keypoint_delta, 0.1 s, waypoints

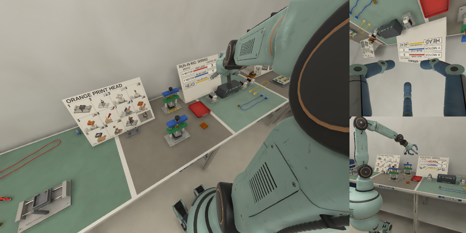R 242 288 581, 15 60 78, -92 -21 34, 60, tips 0 -38 139, 32 19 139, -33 19 139. Base. Head -31 48. Camera 652, 0 74 67, 100 0 0

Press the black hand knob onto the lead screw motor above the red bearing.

R511500499510498497503498503t500500500i500500500m500500500 B500501500 E498500
